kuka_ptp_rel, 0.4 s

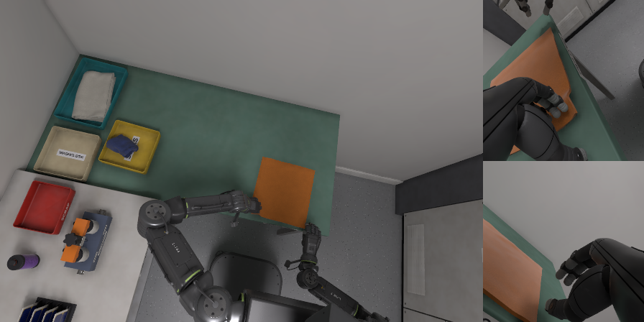R joints -3 42 -62 126 -65 -69 89, 377 -119 62, 67 -1 -74, 74 -1 67, 26, tips 12 20 105, 18 59 105, 3 59 105, -11 59 102, -23 61 92. L joints 69 54 -102 114 70 -42 -15, 402 135 36, 1 16 -99, -20 97 15, 50, tips 13 -8 104, 17 -70 105, 3 -71 105, -11 -71 103, -23 -73 92. Torso joints 758. Base. Camera 217 255 1213, 32 -4 -95, 21 -97 11

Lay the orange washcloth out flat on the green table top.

R: GRIP(26.3)
L: PTP_REL {A1 -1.24, A2 -0.50, A3 -0.26, A4 -1.54, A5 -0.37, A6 1.00, A7 -0.68}
L: GRIP(50.5)
